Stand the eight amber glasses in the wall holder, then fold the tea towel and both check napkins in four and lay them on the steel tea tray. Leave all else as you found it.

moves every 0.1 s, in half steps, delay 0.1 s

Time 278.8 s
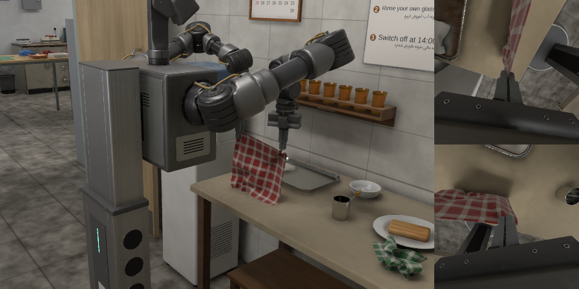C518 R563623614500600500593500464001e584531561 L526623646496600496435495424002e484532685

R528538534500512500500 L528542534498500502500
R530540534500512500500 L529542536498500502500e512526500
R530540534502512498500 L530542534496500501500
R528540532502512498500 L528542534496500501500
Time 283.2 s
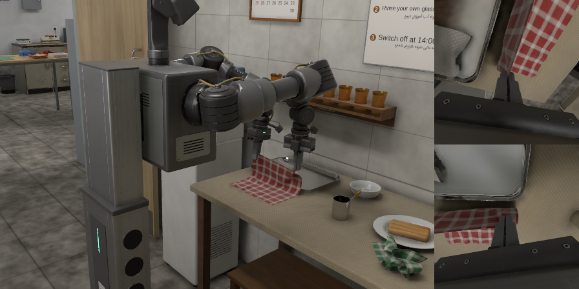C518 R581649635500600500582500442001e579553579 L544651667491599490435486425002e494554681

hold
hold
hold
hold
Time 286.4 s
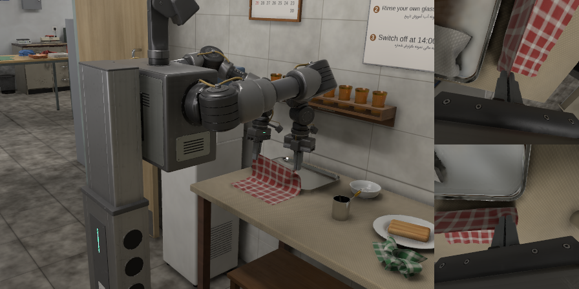C518 R581649635500600500582500442001e579553579 L544651667491599490435486425002e494554681

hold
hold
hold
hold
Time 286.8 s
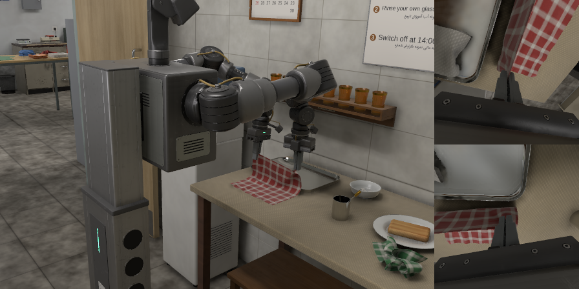C518 R581649635500600500582500442001e579553579 L544651667491599490435486425002e494554681

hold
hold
R495500495 L496500497502500498500
R487500490 L491500495505502495500
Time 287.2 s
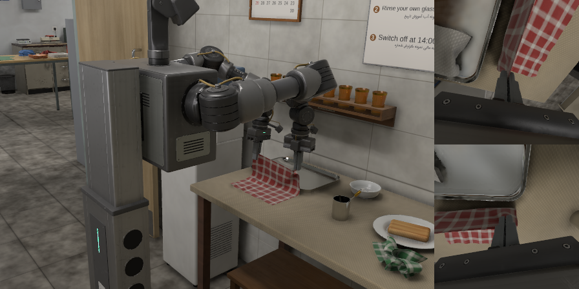C518 R580649635500600500582500442001e579553579 L543651667491599490435487425002e494553681

R481500487 L487500492507502493500
R478500485 L483500492509502491500
R474502482500502500500 L483500490511504489500
R473504478 L481502487512504487500
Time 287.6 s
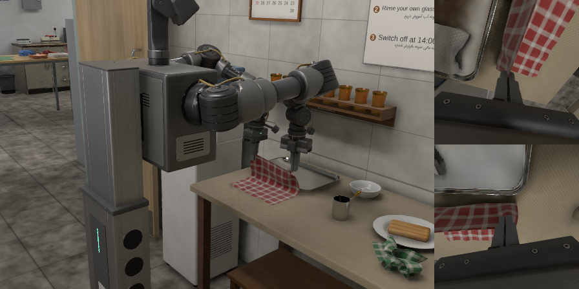C518 R577649632500600500581500442001e581553577 L541651665497600496433494426002e492552684

R471508478e508496489 L480504485512504487500
R469510478 L478508487512504487500
R467514477 L478510485514506486500
R467516477500502502500 L476514487514506486500e496496503
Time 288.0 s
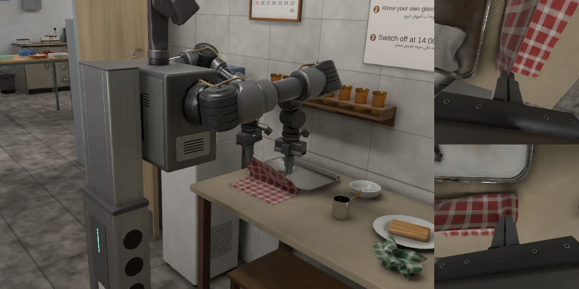C518 R571651628500600500581500441001e582552575 L536653662506600504431507428002e488551687

R469520476 L476518485516506486500
R469522476 L476520485516504486500
R469526476 L476522485516504484500
R469528478500502500500 L478524485514506484500
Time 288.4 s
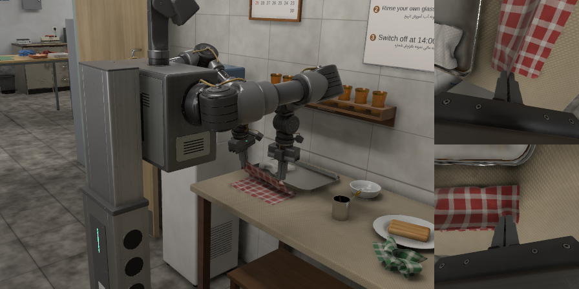C518 R563656622499600500580501441001e584557573 L531657659519597517430525433002e489552687

R470530480 L478526485514506486500
R472530480 L478528485514506488500
R474532480 L480528485514504488500
R478530483500502500500e497518504 L482528485514504488500e521544481
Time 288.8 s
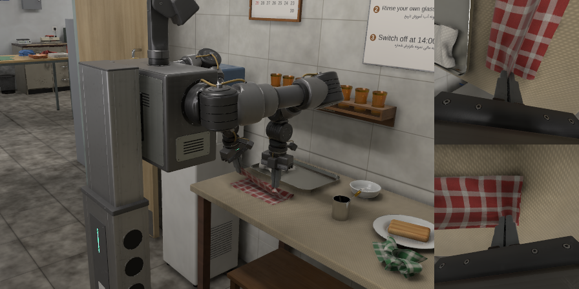C518 R557663618500600500580501440001e584562573 L526663656529592525431538439002e493558683

R480530483e497520504 L485526488512504487500e513554490
R482526485e500528502 L487526490510504489500
R485524490e503536494 L487522492509502491500
R489518492e503532494 L489518492507502495500
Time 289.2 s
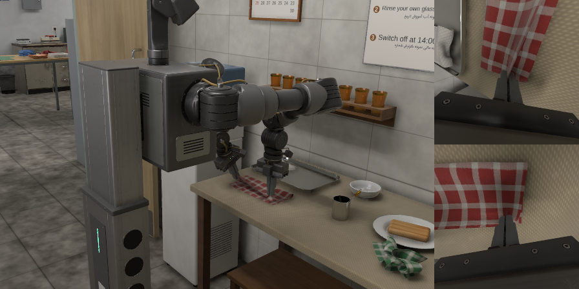C518 R553668616500600500579500439001e584567573 L523668654537588530433548443002e496567680

R495510493
L498504500502500498500
hold
L500500500500500500500
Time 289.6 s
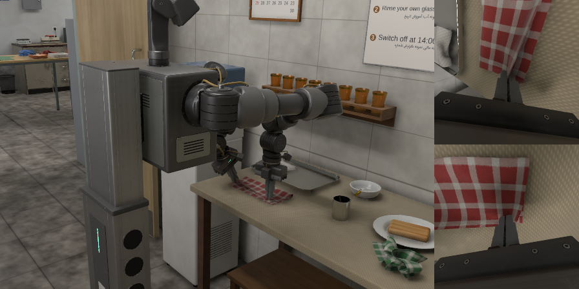C518 R553670615500600500579501439001e585570572 L523669654539586532433550445002e497569678

R500500500
hold
hold
hold
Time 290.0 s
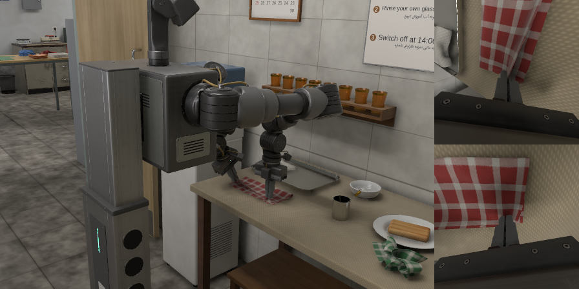C518 R553670615500600500579501439001e584570573 L523669653538587532433550445002e497569679

hold
hold
hold
hold
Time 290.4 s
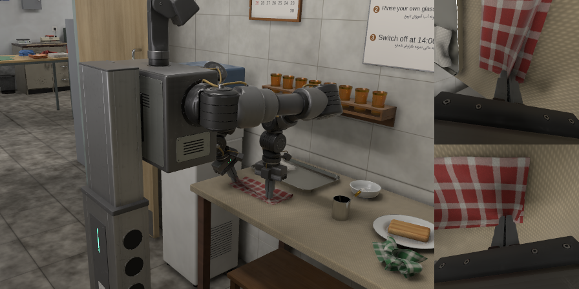C518 R553670615500600500579501439001e584570573 L523669653538587532433550445002e497569679

hold
hold
hold
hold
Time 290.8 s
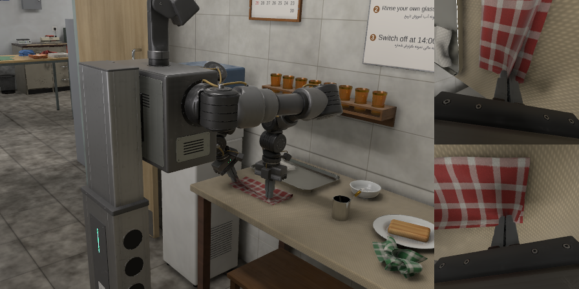C518 R553670615500600500579501439001e584570573 L523669653538587532433550445002e497569679

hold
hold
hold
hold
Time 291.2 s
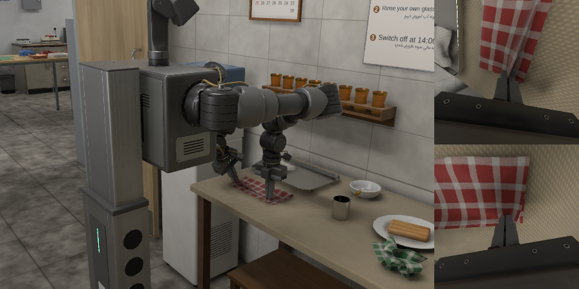C518 R553670615500600500579501439001e584570573 L523669653538587532433550445002e497569679

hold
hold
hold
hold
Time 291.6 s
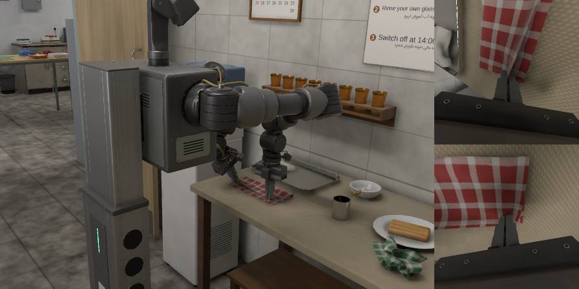C518 R553670615500600500579501439001e584570573 L523669653538587532433550445002e497569679

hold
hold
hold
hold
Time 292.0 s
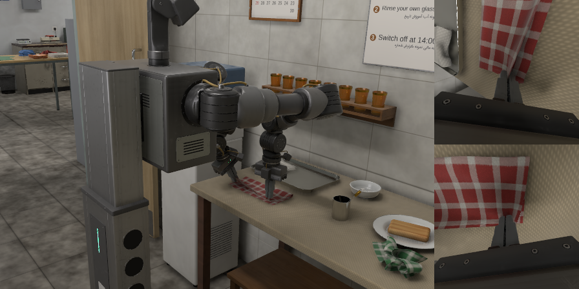C518 R553670615500600500579501439001e584570573 L523669653538587532433550445002e497569679

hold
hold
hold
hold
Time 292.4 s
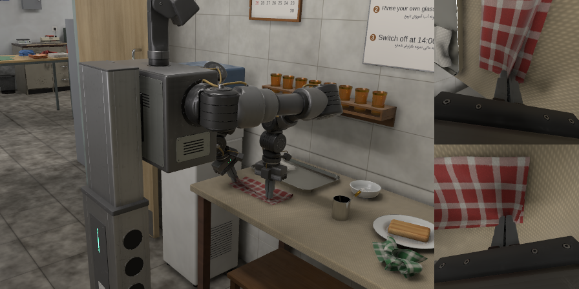C518 R553670615500600500579501439001e584570573 L523669653538587532433550445002e497569679

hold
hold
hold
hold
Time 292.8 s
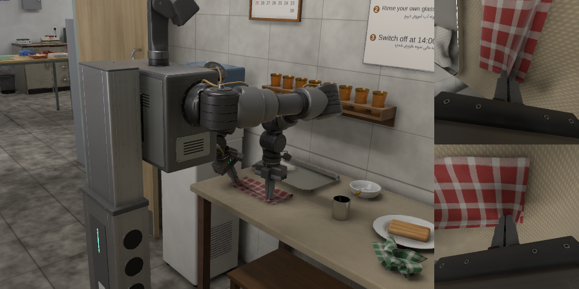C518 R553670615500600500579501439001e584570573 L523669653538587532433550445002e497569679

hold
R500500500500500500514 L498500500500500500510
R500500500500500500511
hold
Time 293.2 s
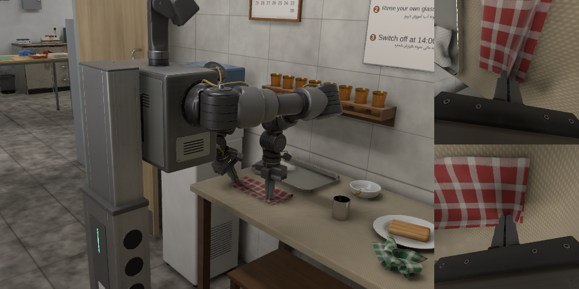C518 R553670615500600500579501439015e584570573 L523669653538587532433550445012e497569679

L500500500
R500500500500500500512 L500500500500500500511
hold
hold
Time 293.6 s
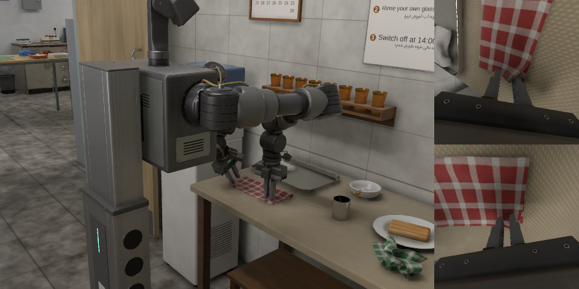C518 R553670615500600500579501439012e584570573 L523669654538587532433550445023e497569679

hold
hold
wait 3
R499496494 L493496495
R500490488 L483492488
